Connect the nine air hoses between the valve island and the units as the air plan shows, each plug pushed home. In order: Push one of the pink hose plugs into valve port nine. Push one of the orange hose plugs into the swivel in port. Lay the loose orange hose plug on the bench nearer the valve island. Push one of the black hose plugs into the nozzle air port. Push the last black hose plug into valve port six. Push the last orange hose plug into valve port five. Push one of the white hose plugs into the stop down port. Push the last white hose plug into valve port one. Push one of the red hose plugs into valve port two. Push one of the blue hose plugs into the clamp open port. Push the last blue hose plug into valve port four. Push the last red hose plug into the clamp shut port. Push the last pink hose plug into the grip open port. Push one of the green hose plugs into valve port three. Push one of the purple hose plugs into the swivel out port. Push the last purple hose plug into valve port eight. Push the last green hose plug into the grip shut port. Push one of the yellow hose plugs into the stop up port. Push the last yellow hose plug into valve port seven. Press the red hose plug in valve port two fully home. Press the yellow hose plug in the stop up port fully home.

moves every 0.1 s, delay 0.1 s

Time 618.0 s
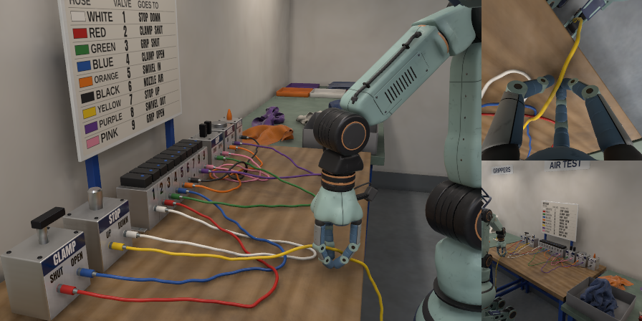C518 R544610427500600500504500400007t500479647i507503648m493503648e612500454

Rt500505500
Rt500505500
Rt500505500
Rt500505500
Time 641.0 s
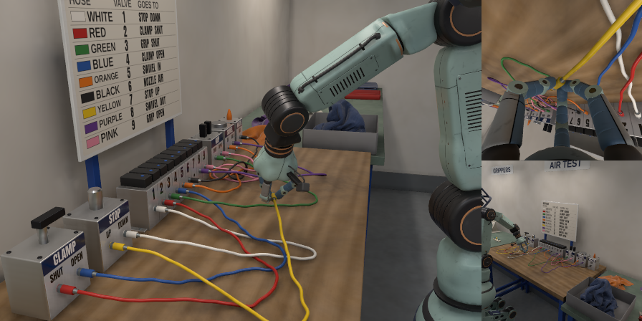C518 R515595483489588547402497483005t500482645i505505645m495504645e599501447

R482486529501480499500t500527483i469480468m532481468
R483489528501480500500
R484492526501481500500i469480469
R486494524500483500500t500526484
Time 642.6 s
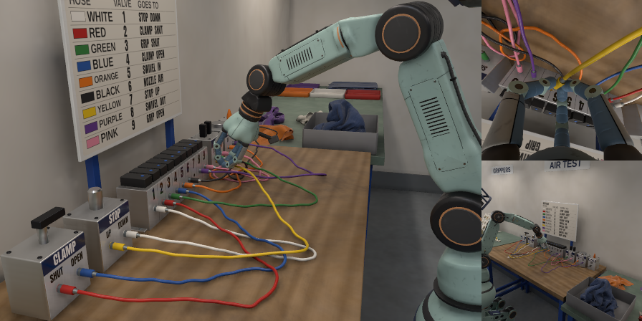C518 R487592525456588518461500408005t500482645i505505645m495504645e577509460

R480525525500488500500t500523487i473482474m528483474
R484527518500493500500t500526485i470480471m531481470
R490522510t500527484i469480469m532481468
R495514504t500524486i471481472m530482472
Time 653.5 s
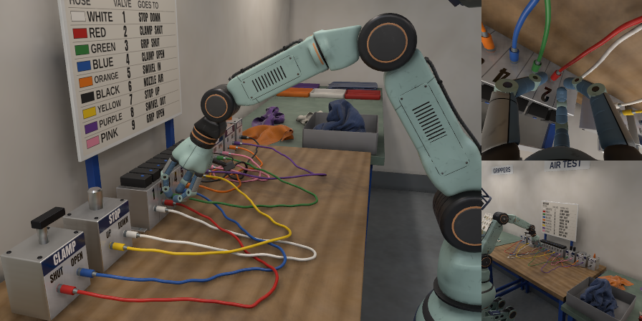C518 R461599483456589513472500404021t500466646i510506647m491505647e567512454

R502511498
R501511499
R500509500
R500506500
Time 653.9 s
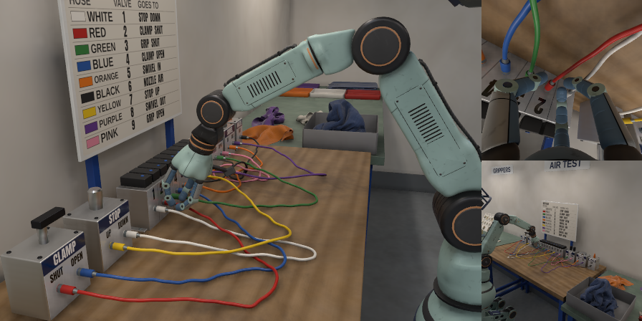C518 R462603482459590512472500404021t500466646i510506647m491505647e565513455

hold
hold
hold
R500500500500501500500t500504501i496498500m505497500
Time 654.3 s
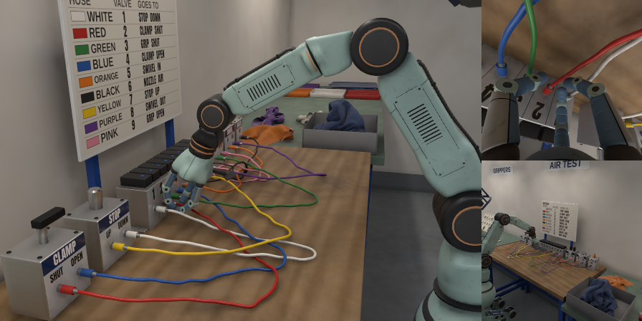C518 R462604482459590512472500404021t500466646i510506647m491505647e565513455

hold
R500500501t500505500i496498500
R500500503t500506500i495497500
R501500503t500506499
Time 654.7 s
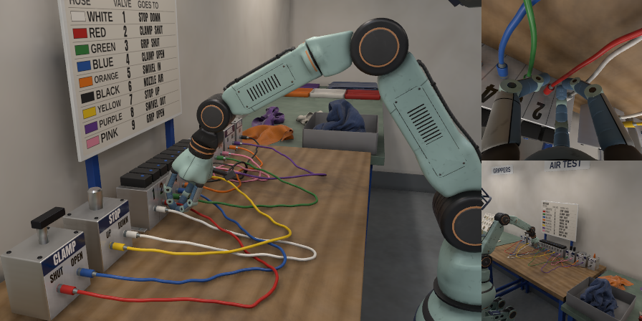C518 R462604482459590512471500404013t500472647i508504648m494503648e565514455

R501500502t500505500
R501500502t500505500
R501500503t500505500
Rt500505500i494497499m506498499
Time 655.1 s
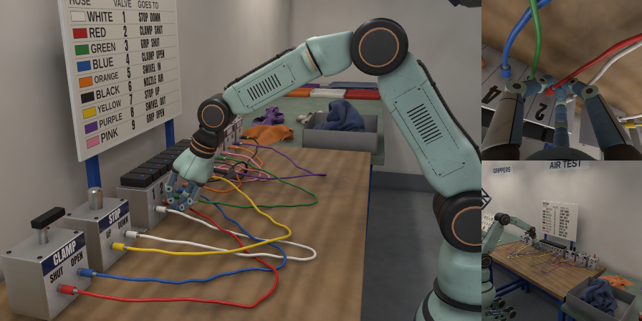C518 R463604483459590512471500404008t500478647i506503648m493502648e565513455

Rt500505500m506498499
Rt500505500
Rt500506500
Rt500506499
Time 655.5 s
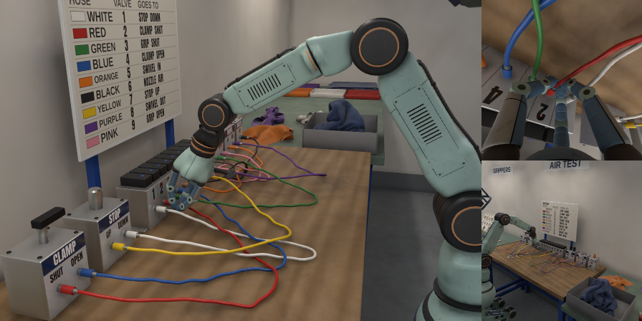C518 R463604484459590512471500404004t500482647i506503650m494502649e565513455

Rt500503498i493497496m507497496
Rt500514493i479488485m521488485
Rt500525485i466481470m534481470
Rt500533478i459477457m541478457
Rt500532479
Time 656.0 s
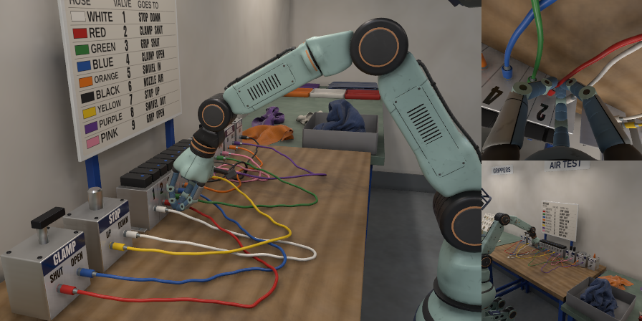C518 R463604484459590512471500404001t500484647i505501648m496501648e565513455

Rm540479458
hold
R496500501
R489500503
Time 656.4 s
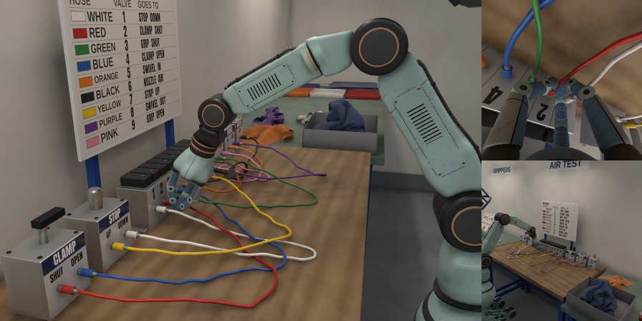C518 R462604484459591512471500404000t500485646i505501648m496500648e565514455

R485500504
R482500506m539479459
R480500507i459479458
R478501507
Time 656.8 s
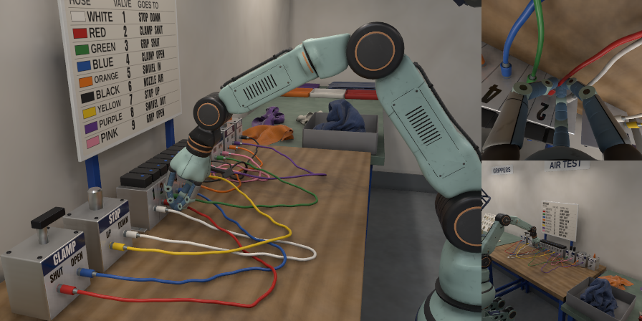C518 R461604484461591512471500404000t500485646i506501649m498500647e562516456

R478501507
Rm536480461
R485502505
R494501501i455482457m532478464
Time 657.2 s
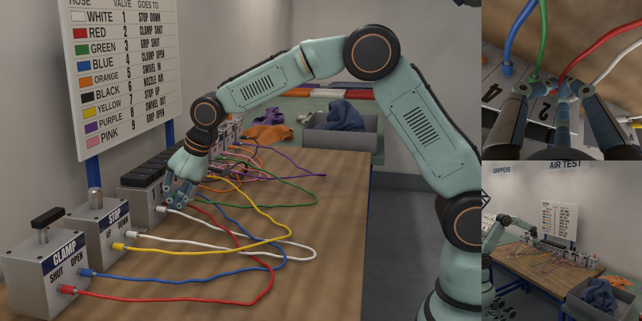C518 R460604485461591512470500405002t500486645i509498649m502502645e561516456

R496501500
hold
hold
hold
R493501501500499500500
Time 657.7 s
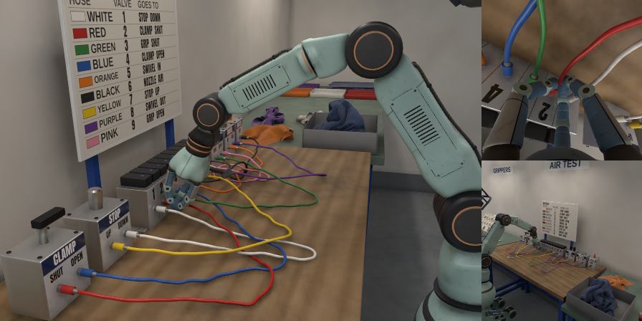C518 R460604484460591512470500404001t500486646i509497649m502502645e563515456

R492501501
R487501503
R482501505
R479501505
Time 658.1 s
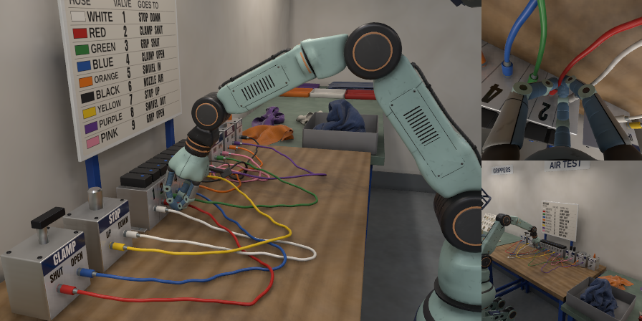C518 R460604485461591512470500404002t500486645i509497649m502502645e561516456

R477501506t500529481
hold
R479501504
R486501502
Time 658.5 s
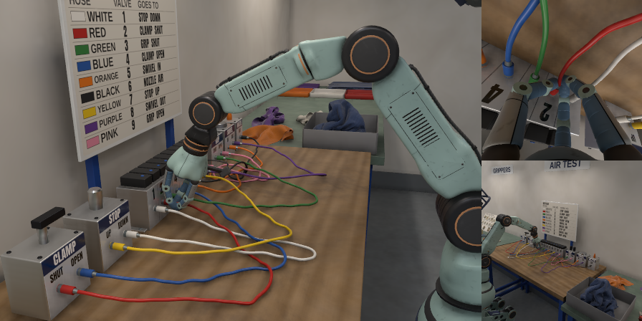C518 R460604485463592512469500405003t500487645i509497649m504503645e560517457

R492500500i455483457
R492500500
R491500500
hold
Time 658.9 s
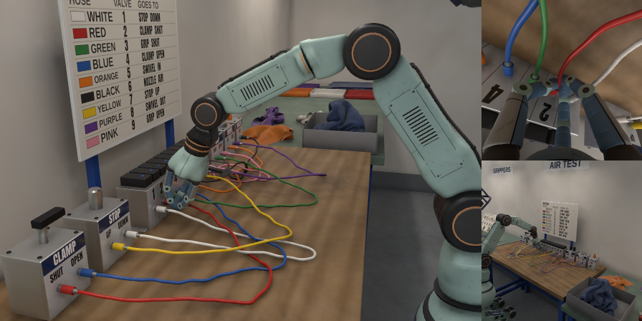C518 R460604485461591512470500405003t500487645i509496649m504503645e562516456

hold
Rt500497498i484500491m502494495
Rt500490496i504511501m490501501
Rt500490496i504512501m489501501
Rt500490496i500510499m489502503
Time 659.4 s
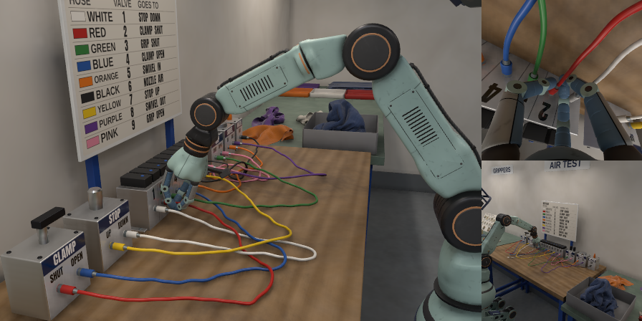C518 R458604485460591512471500404011t500478642i513503649m499505644e561516456

Rt500485498i498503497m487500503
Rt500489502m486500503
Rt500496505m487499503
Rt500503505
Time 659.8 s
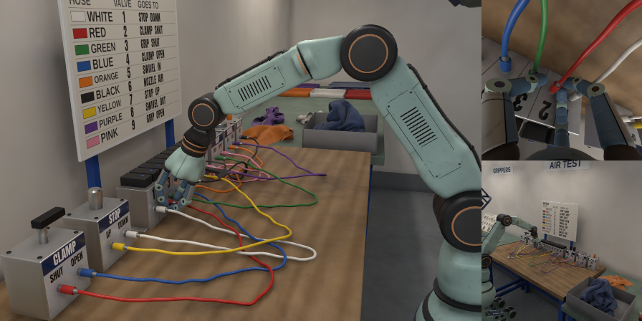C518 R458604485460591512471500404023t500466642i510506646m489505647e561516456

R499500501t500506505m493499502
Rm496499502
Rt500501500m499498501
Rt500498498m502498500
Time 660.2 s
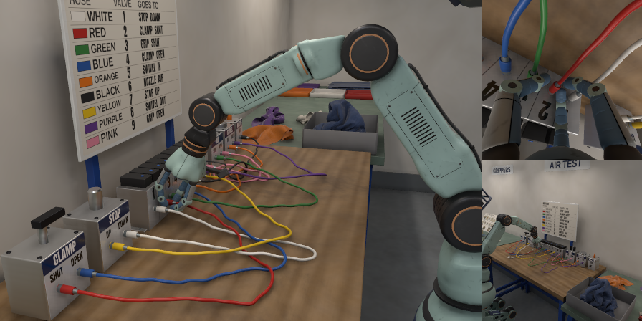C518 R458604485460591512471500404019t500471647i510506646m489505648e561516456

R499499501m505497499
R501492499m506498498
R502482495t500499500m507497496
R501469483500500501500m505499496
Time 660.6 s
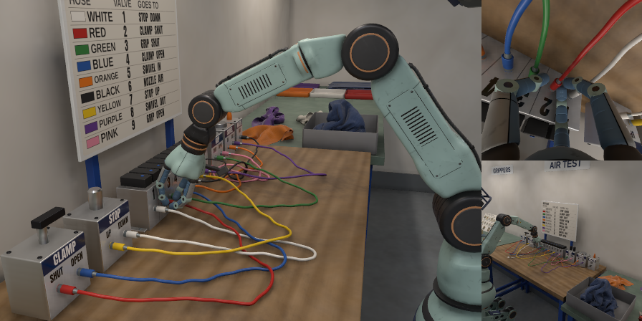C518 R458600484460591512471500404017t500469645i510506646m494503646e563515456

R499461470t500498501m499501500
R494465457501499502500m496502502
R489474446501499503500t500498501
R486485442501499503500m497501501
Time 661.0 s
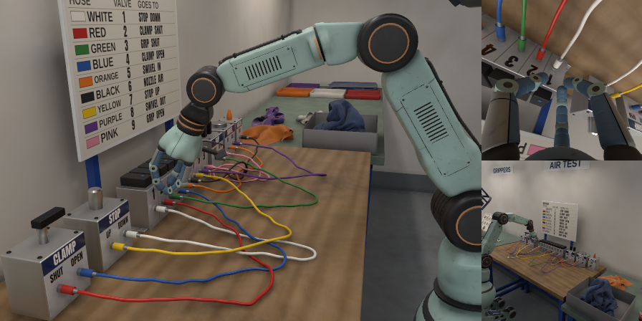C518 R456586466457589513472500404019t500467646i511506646m493504646e567512450

R484494440500499503500
R482504440500499503500
R481510441500499504500
R483518451500499503500
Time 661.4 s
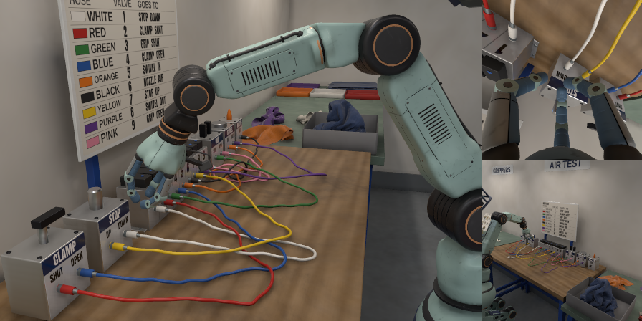C518 R448586441453587514473500404021t500467646i511506646m492505647e562514443

R486523462500500502500
R490522477
R494517490500499501500
R498508498
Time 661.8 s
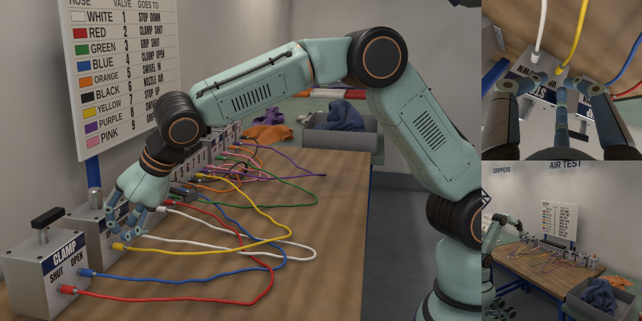C518 R444595430451586514473500404021t500467646i511506646m491505647e556518439

R500503500
hold
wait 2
R501505500499501497500
R503510499498502495500
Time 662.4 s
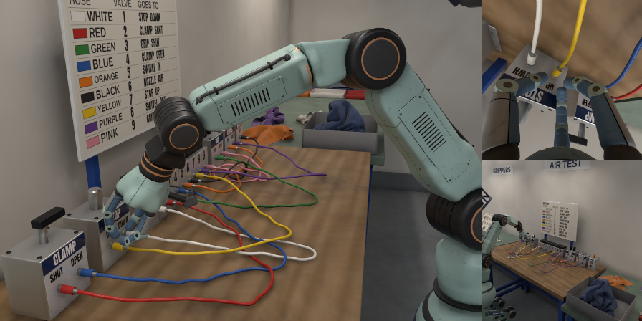C518 R444596429451586514473500404021t500467646i511506646m491505647e556518439

R503513498498502494500
R503511498498501494500
R502511499499500496500
R501511500
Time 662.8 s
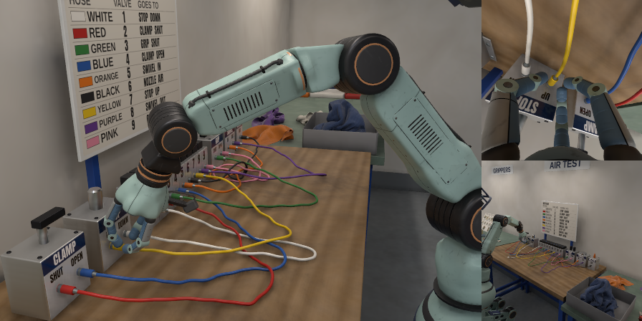C518 R445600429458590512471500404021t500467646i511506646m491505647e553521439

R500509500
R500506500
R500503500
hold
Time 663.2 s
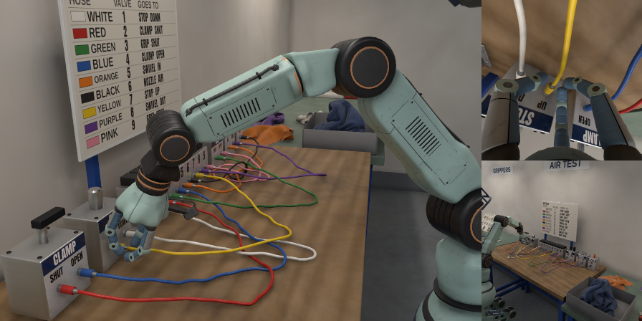C518 R445604429459591512471500404021t500467646i511506646m491505647e552522439

hold
Rt500504500i498499500
hold
R501500501t500504500i498499500
R501500502t500504500
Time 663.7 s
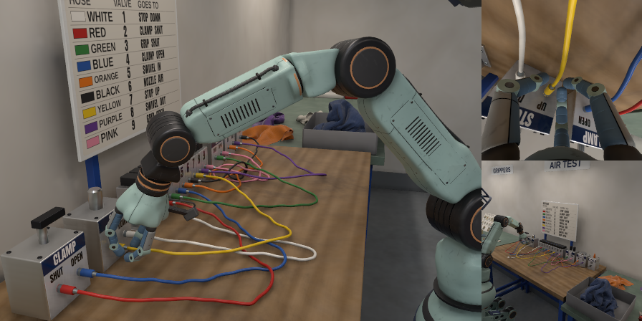C518 R445604429459591512471500404018t500470646i509505646m491505647e552522439

R501500502t500504500
R501500502t500504500
R501500503t500504500
Rt500504500
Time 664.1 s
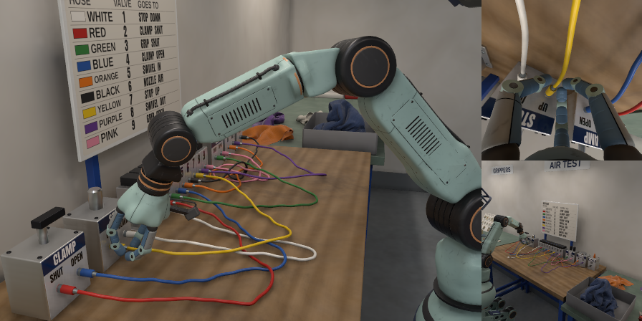C518 R446605430459591512471500404014t500475646i509505646m491505647e552521439

R500500501t500504500
Rt500504500
Rt500504500
Rt500504500m500499500
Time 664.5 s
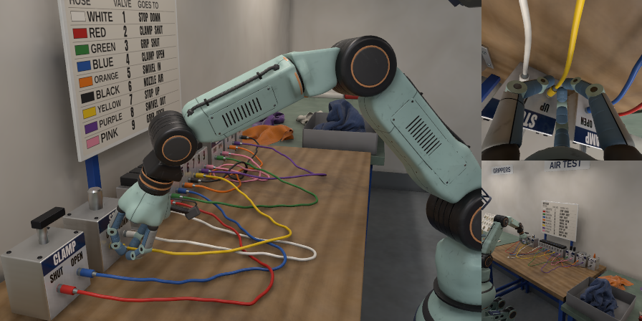C518 R446605430459591512471500404011t500480646i509505646m492505647e552521439

Rt500504500
Rt500504500
Rt500504500
Rt500505500
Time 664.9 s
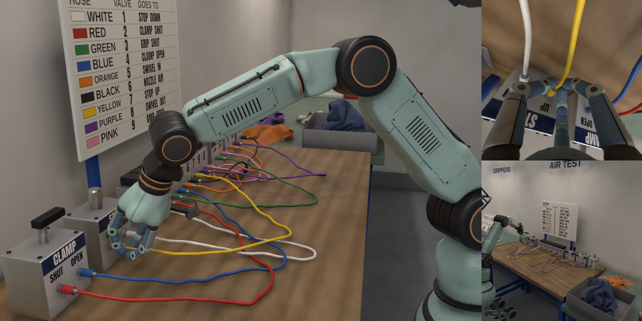C518 R446605430459591512471500404008t500483646i509505646m492506647e552521439

Rt500505500m500499500
Rt500506500
Rt500506497i493496496m507494496
Rt500508495i489493494m510492494
